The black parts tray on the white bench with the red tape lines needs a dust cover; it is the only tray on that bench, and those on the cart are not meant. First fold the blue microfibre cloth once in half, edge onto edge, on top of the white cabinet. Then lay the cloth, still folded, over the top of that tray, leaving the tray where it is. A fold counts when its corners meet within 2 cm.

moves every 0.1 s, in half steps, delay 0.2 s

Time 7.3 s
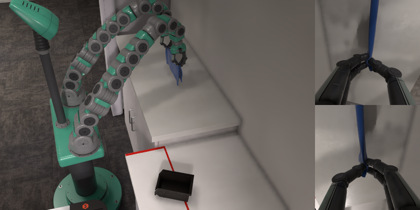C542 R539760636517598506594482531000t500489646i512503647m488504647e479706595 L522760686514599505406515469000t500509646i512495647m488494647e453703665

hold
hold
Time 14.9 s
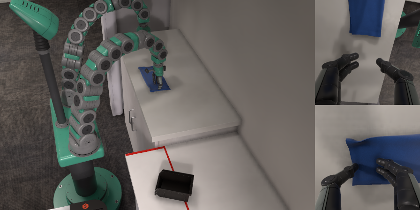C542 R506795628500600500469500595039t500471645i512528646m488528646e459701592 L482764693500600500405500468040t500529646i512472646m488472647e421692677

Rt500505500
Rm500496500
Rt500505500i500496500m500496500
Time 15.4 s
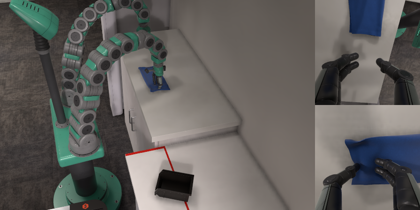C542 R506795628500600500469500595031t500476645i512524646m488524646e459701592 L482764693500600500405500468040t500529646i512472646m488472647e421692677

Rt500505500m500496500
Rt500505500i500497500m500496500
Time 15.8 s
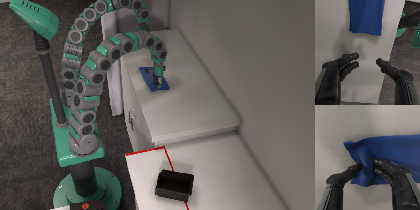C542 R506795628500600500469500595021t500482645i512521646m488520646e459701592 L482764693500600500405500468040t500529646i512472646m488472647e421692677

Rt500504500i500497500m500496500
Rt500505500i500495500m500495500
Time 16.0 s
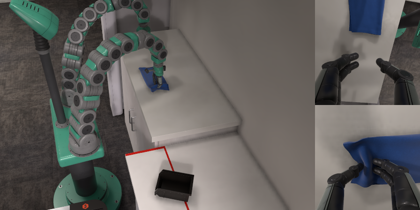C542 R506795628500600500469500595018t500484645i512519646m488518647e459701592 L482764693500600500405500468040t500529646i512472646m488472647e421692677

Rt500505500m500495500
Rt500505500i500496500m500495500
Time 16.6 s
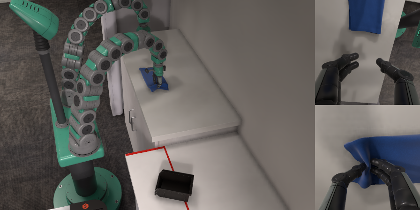C542 R506795628500600500469500595007t500490646i512514647m488513647e459701592 L482764693500600500405500468040t500529646i512472646m488472647e421692677

R500468503i500494500m500498499
R499440506i500493499
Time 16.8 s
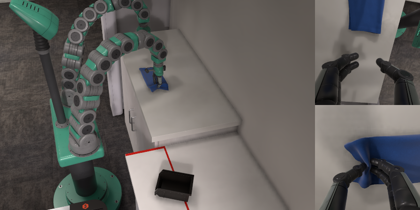C542 R506793628500600500469500595006t500490647i512513647m488512648e459701592 L482764693500600500405500468040t500529646i512472646m488472647e421692677

R499418506i500493499
R498406504i500493499
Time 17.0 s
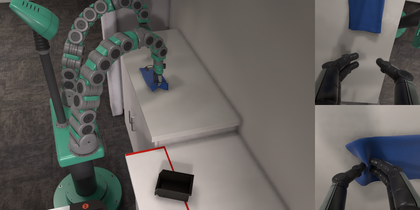C542 R506787629500600500469500595006t500488646i512511648m488512648e458699591 L482764693500600500405500468040t500529646i512472646m488472647e421692677

R498402504i500493499
R502400496t500503499i500492499
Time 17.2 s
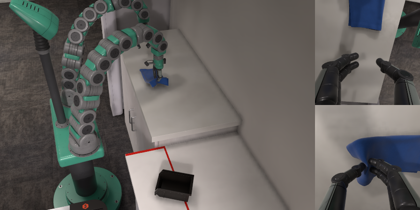C542 R506777629500600500469500595006t500487647i512510648m488512647e457696591 L482764693500600500405500468040t500529646i512472646m488472647e421692677

R506402484502500499500t500504498i500495498m500497499
R510404469505500494500t500517492i500486493m500487495
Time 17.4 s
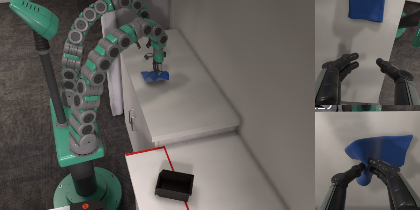C542 R506766629501600500469500595006t500487647i512508648m488512647e456693590 L482764693500600500405500468040t500529646i512472646m488472647e421692677

R514408454506500488500t500529483i500477487m500478489
R517414444508502487500t500535478i500472484m500474486
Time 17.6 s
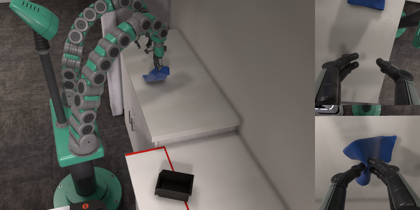C542 R507755626503600502469499595004t500487646i512508648m488510647e455689586 L482764693500600500405500468040t500529646i512472646m488472647e421692677

R519422440508500487500t500533479
R516438450505500489500
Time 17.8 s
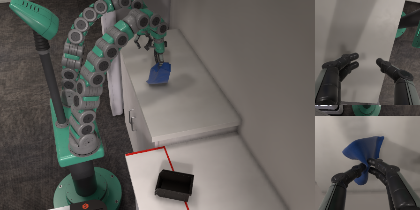C542 R509746620508600506469497595001t500489645i512507647m488508646e452685580 L482764693500600500405500468040t500529646i512472646m488472647e421692677

R511456463503500493500
R507476478502500496500
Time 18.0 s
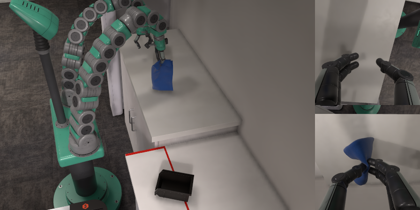C542 R510738614513599508469496595001t500490645i512507647m488508646e450683575 L482764693500600500405500468040t500529646i512472646m488472647e421692677

hold
hold
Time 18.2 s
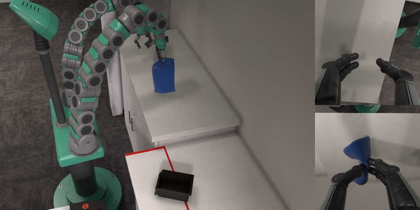C542 R511735611514599509469496595001t500490645i512507647m488508646e450682573 L482764693500600500405500468040t500529646i512472646m488472647e421692677

hold
hold
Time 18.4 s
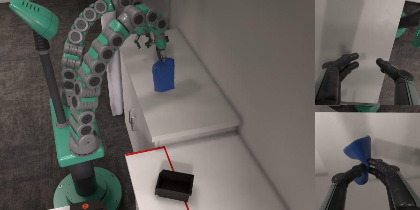C542 R511735611514599509469496595001t500490645i512507647m488508646e450682573 L482764693500600500405500468040t500529646i512472646m488472647e421692677

hold
hold
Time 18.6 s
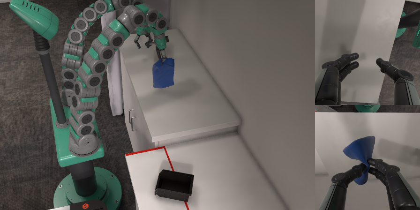C542 R511735611514599509469496595001t500490645i512507647m488508646e450682573 L482764693500600500405500468040t500529646i512472646m488472647e421692677

hold
hold
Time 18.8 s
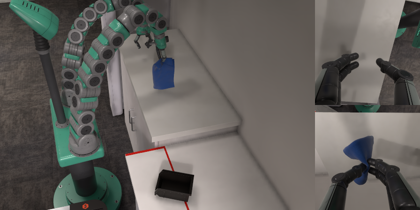C542 R511735611514599509469496595001t500490645i512507647m488508646e450682573 L482764693500600500405500468040t500529646i512472646m488472647e421692677

hold
hold
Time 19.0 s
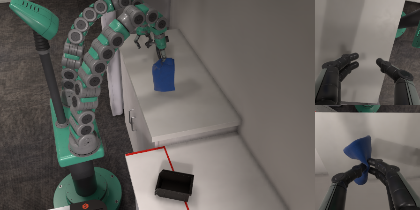C542 R511735611514599509469496595001t500490645i512507647m488508646e450682573 L482764693500600500405500468040t500529646i512472646m488472647e421692677

hold
hold
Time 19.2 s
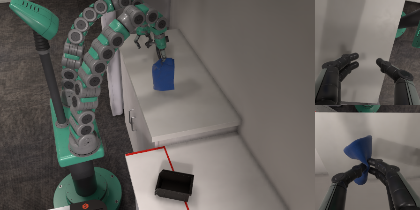C542 R511735611514599509469496595001t500490645i512507647m488508646e450682573 L482764693500600500405500468040t500529646i512472646m488472647e421692677

hold
hold
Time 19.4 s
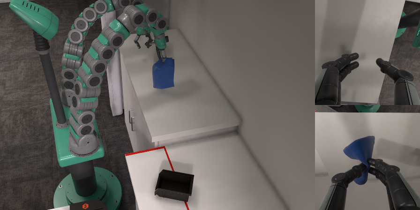C542 R511735611514599509469496595001t500490645i512507647m488508646e450682573 L482764693500600500405500468040t500529646i512472646m488472647e421692677

hold
hold
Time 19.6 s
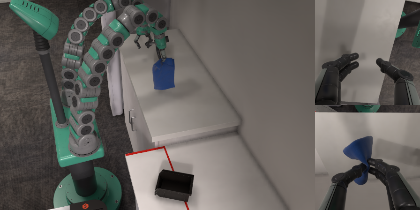C542 R511735611514599509469496595001t500490645i512507647m488508646e450682573 L482764693500600500405500468040t500529646i512472646m488472647e421692677

hold
hold
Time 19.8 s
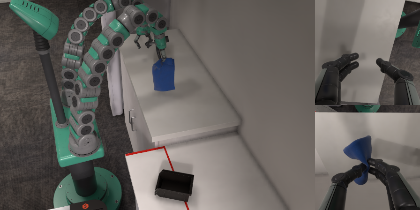C542 R511735611514599509469496595001t500490645i512507647m488508646e450682573 L482764693500600500405500468040t500529646i512472646m488472647e421692677

hold
R506500481500508500500
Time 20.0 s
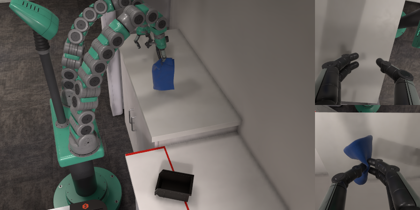C542 R511735611514599509469496595001t500490645i512507647m488508646e450682573 L482764693500600500405500468040t500529646i512472646m488472647e421692677

R513500456500516500500
R521500429501524502500
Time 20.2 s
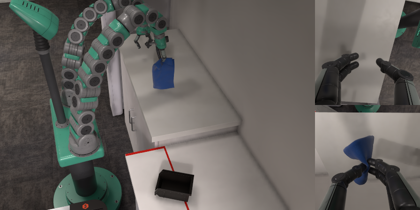C542 R512736610514599508471496596001t500490645i512507647m488508646e450682572 L482764693500600500405500468040t500529646i512472646m488472647e421692677

R527498407501532502500
R528496399501536502500
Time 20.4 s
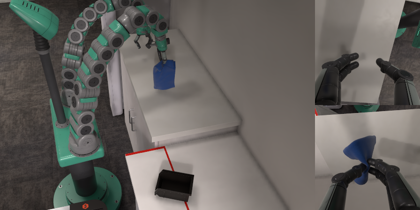C542 R514736602514599508480495598000t500490645i512507647m488508646e450681568 L482764693500600500405500468040t500529646i512472646m488472647e421692677

R529498396501536502500
R531500395501536502500
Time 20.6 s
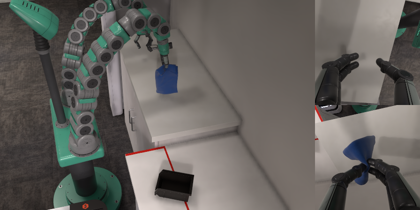C542 R517735591515599507493494600000t500490645i512506647m488508646e451681562 L482764693500600500405500468040t500529646i512472646m488472647e421692677

R531500395500538500500
R532500396500538500500
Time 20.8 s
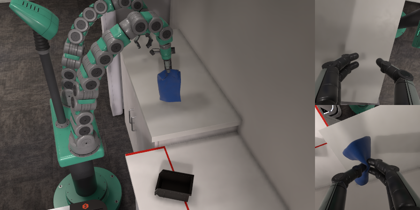C542 R520735579515599506507493600000t500490645i512506647m488508646e452680556 L482764693500600500405500468040t500529646i512472646m488472647e421692677

R531500395500538500500
R531500395502538499500
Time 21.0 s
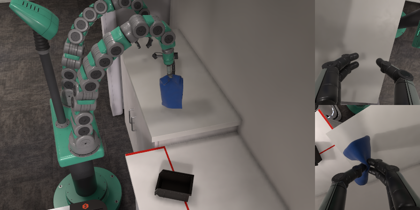C542 R523735568515599504521493598000t500490645i512506647m488508646e454681551 L482764693500600500405500468040t500529646i512472646m488472647e421692677

R532498396500538497500
R532498396500538497500
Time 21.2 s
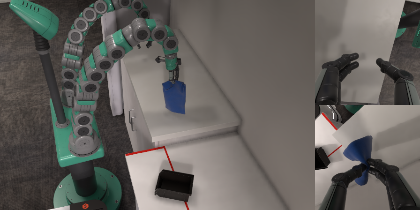C542 R527736556516599503535492594000t500490645i512506647m488508646e456681545 L482764693500600500405500468040t500529646i512472646m488472647e421692677

R530500398500538497500
R531502395499538496500
